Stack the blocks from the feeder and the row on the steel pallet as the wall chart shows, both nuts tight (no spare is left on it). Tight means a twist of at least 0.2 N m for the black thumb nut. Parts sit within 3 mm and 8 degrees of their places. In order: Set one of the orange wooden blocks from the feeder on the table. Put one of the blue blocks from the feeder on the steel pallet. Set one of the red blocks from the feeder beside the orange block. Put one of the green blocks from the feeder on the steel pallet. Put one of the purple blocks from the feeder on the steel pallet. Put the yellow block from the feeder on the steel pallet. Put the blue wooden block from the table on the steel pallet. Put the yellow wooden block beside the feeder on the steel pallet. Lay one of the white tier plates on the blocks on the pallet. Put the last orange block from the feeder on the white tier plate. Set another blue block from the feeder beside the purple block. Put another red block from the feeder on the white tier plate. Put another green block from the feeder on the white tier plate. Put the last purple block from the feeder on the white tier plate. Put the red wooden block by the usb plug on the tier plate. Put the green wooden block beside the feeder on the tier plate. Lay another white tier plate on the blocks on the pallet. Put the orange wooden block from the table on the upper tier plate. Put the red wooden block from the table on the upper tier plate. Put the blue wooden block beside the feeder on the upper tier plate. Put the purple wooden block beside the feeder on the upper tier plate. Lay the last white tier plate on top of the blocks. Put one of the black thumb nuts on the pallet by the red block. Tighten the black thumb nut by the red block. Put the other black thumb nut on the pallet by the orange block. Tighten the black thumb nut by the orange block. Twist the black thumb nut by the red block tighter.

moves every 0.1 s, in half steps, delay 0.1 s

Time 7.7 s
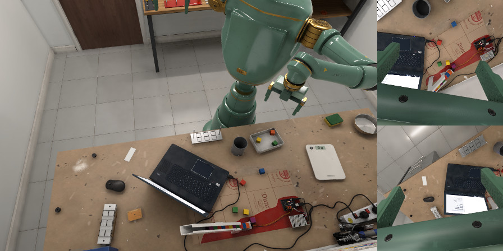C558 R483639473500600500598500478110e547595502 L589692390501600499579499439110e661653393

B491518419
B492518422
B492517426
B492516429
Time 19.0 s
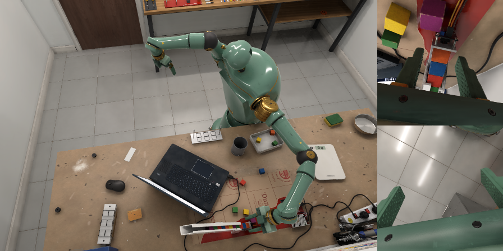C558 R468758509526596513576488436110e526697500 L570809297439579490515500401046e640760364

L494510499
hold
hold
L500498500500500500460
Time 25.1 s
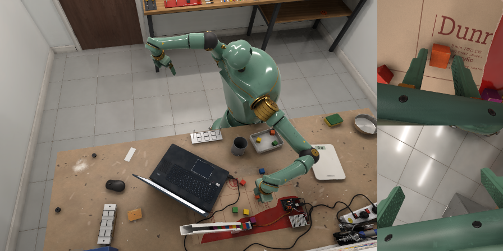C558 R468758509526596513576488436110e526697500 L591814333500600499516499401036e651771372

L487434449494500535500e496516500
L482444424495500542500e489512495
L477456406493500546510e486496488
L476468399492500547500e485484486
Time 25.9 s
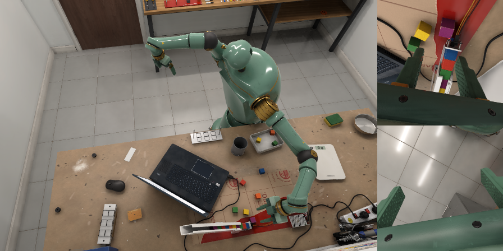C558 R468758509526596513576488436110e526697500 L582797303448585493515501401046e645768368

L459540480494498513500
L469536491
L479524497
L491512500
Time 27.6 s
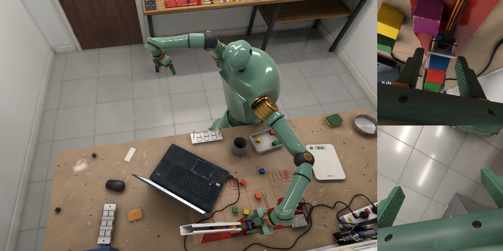C558 R468758509526596513576488436110e526697500 L568812296439579490515499401046e638764363

L502500501500500500466
L502500501
hold
hold
L504492500500500496500
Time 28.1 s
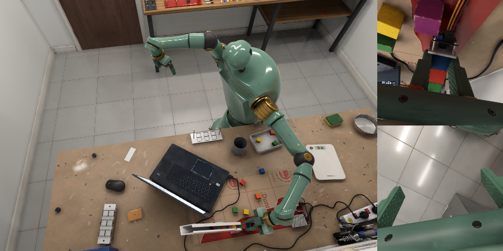C558 R468758509526596513576488436110e526697500 L568812296439579490515499401024e638764363

L509486500503500486500
L506484501505500462500
L504488502509500442500
L502490501510500429500
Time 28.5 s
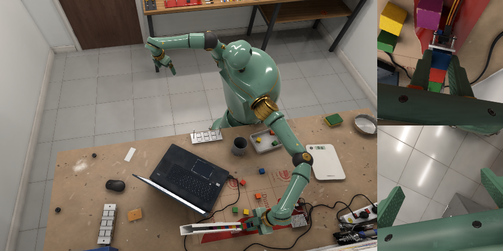C558 R468758509526596513576488436110e526697500 L569809296455589493515499401024e635761361

L500494500510500427500
L503496499510500427500e360464482
L504496500510500431500
L512484504505500458500
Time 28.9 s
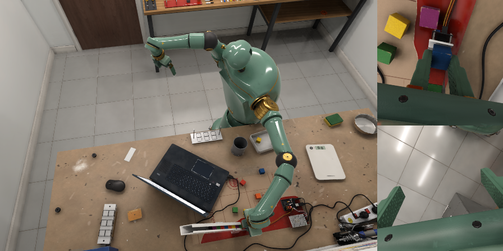C558 R468758509526596513576488436110e526697499 L569808296506600500515500401024e610750355

L525468503
L536456504499500511500
L535458506498500521500
L520474505498502517500
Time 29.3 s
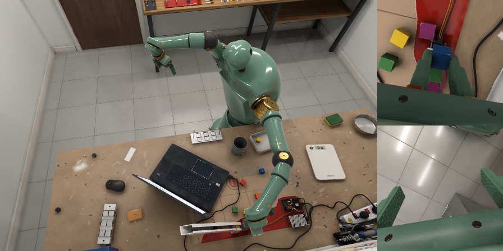C558 R468758509526596513576488436110e526697499 L575801296514599501515499401024e605748355

hold
hold
hold
L498478513
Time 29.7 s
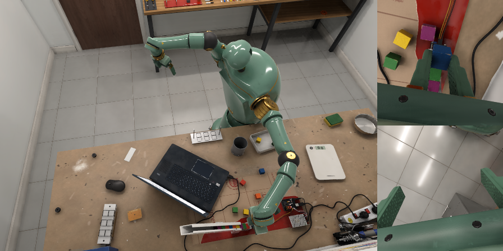C558 R468758509526596513576488436110e525697500 L576799297509600500514499401024e612748356

L492458530
L483452561501498503500
L477458587
L474468601502500501500
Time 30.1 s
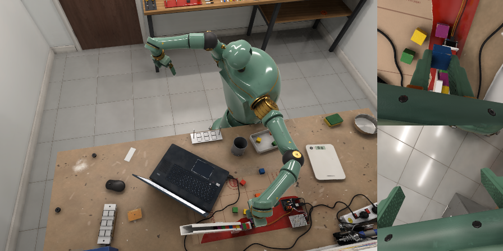C558 R468758509526596513576488436110e526697500 L573792305507600500515498401024e617747357

L473478605
L471488608504500502500
L470492610
L470494610
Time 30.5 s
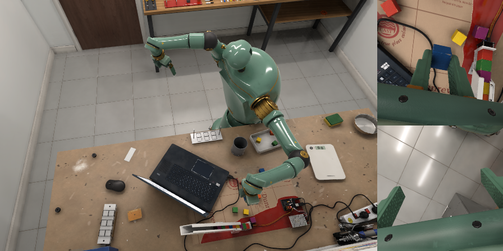C558 R468758509526596513576488436110e525697500 L567788327506600499515498401024e626751358

L469494612502500501500
L468492614501500503500
L468490614
L468492614504500502500
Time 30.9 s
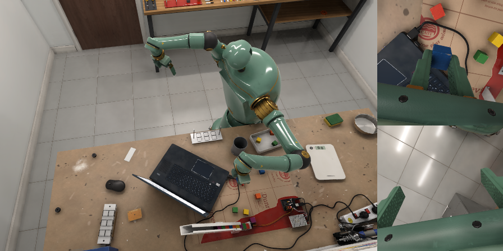C558 R468758509526596513576488436110e526697500 L560786350505600498515498401024e627751359

L467494611504500502500
L469496612
L471496613
L472494611503500504500
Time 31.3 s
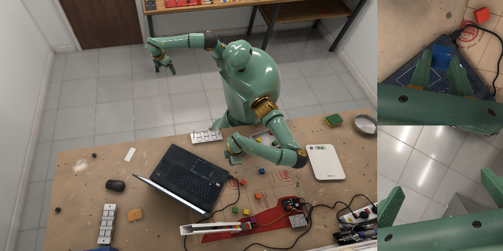C558 R468758509526596513576488436110e526697499 L554785373504600499515498401024e621746358

L471492608
L471492608
L470494610502500501500
L471494613501500503500
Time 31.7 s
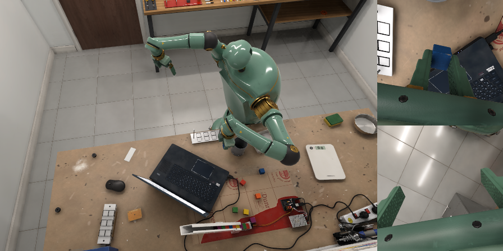C558 R468758509526596513576488436110e526697499 L547784396503600499515498401024e609737358

L472492611
L474492601504500502500
L476494589504500502500
L480496568
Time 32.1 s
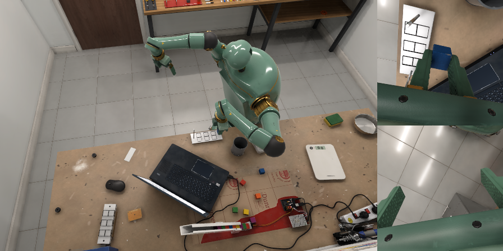C558 R468758509526596513576488436110e526697499 L541783417502600498515498401024e590726363

L486498547
L492498525
hold
hold
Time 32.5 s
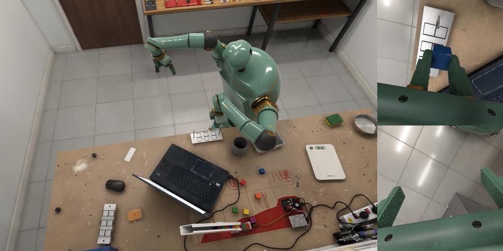C558 R468758509526596513576488436110e526697499 L539782426501600499515499401024e581721368

hold
L499522497
L497548496
L497574496
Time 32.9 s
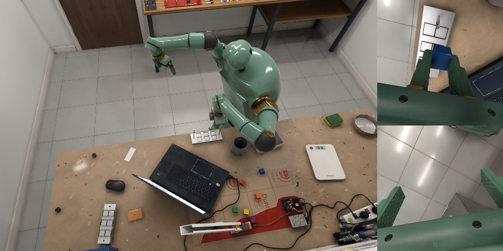C558 R468758509526596513576488436110e526697500 L538786425502600499515499401024e580722367

L499588497
L501586498
L500576500
L502560501
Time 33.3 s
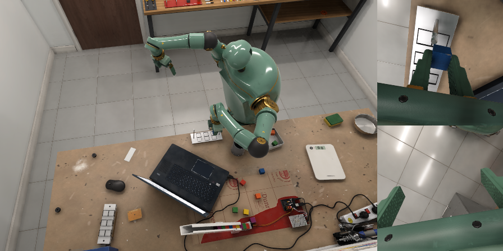C558 R468758509526596513576488436110e526697500 L538803424502600499516499401024e575732365

L502542501
L502520501
hold
hold
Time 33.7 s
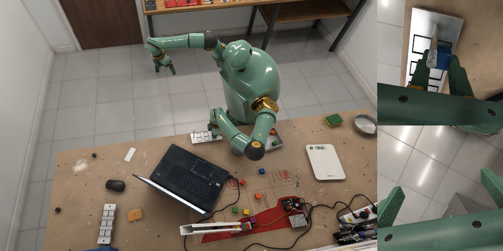C558 R468758509526596513576488436110e526697500 L538811425501600499515499401024e573738364

hold
L503504499
L503510499
L503512499
L500510500499502502500
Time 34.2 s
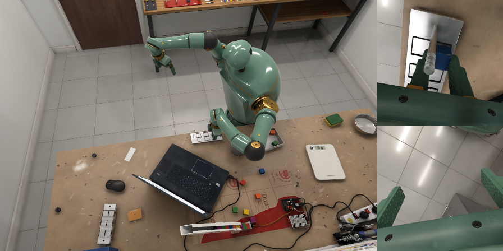C558 R468758509526596513576488436110e526697500 L538813424502600500515499401024e573739364

L500508500
L502508501
hold
hold
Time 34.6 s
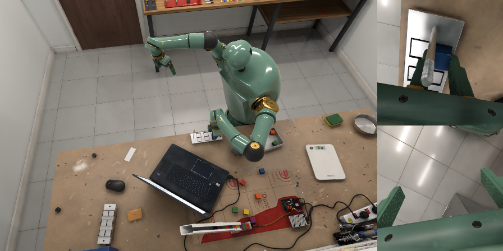C558 R468758509526596513576488436110e526697500 L538814424501600499515499401024e572741364

L500502500500500500515
L500502500500500500507
hold
L502498501
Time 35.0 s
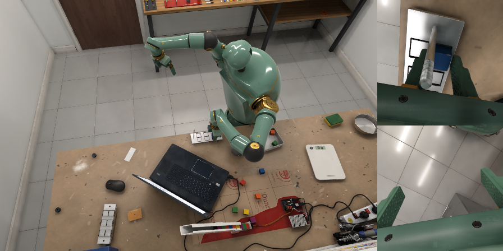C558 R468758509526596513576488436110e526697500 L538815424501600499515499401031e572741363

L502494501
L502472501
L500448496
L498430477500500504500
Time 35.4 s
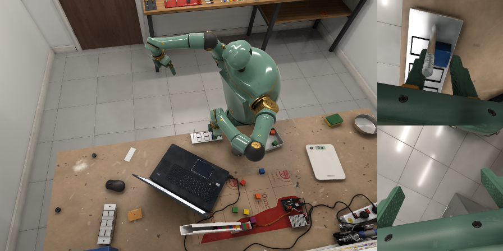C558 R468758509526596513576488436110e526697500 L538811424500600499515499401031e573739364

L494424453499500511500
L489436423498500513500
L484450396497498514515
L488466385497498514500
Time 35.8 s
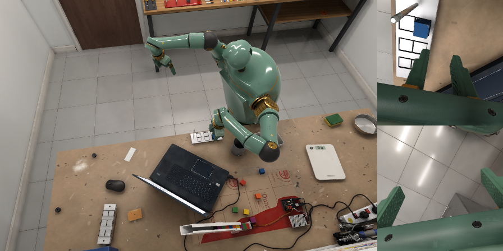C558 R468758509526596512576488436110e526697500 L536797412493600499515500401031e587734360

L495476384497500514500
L503484386495500515500
L513490388495500515500
L526494388495500515500
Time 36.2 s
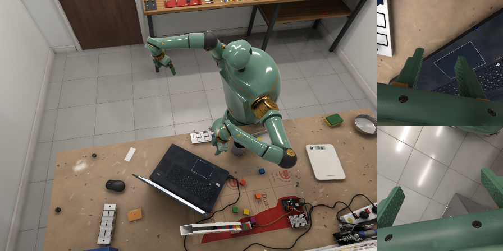C558 R468758509526596512576488436110e525697500 L536792388482598497515500401046e608743356

L539496390496500513500
L549500392496498513500
L552502394496498516500
L551502396496500516500
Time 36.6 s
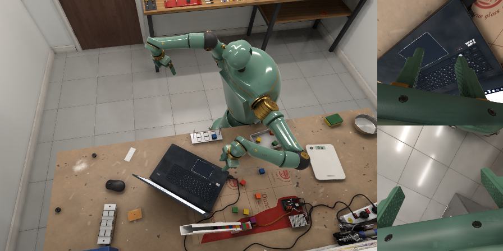C558 R468758509526596512576488436110e526697500 L544791365471596496515500401046e628753359

L552502399496500513500e563540531
L556502401496498513500e552542530
L559502404496498516500
L560502405496500516500
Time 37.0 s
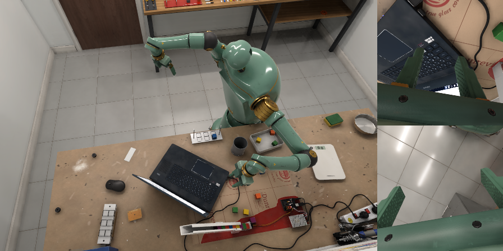C558 R468758509526596513576488436110e526697500 L555792344460592494515500401046e642763365

L560504405496500513500
L556502405496498513500e515524514
L556500405497498514500e505520507
L557502403497500514500e499512502
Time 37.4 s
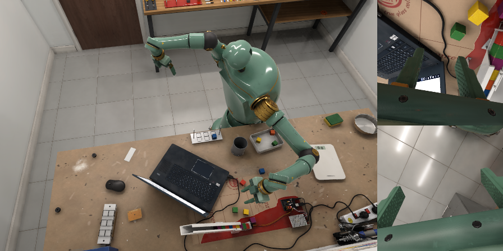C558 R468758509526596513576488436110e526697500 L568792324450586492515500401046e649768370

L555510402497500514500e493504496
L543520405496498513500e485500490
L526528412496498513500e478486482
L502540436e478478482
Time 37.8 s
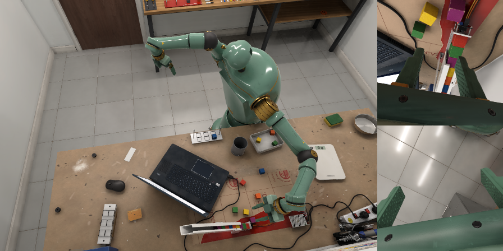C558 R468758509526596513576488436110e526697500 L578795304441580492515500401046e647769369

L482546464496498503500
L473544482497498501500
L475534492
L485520499
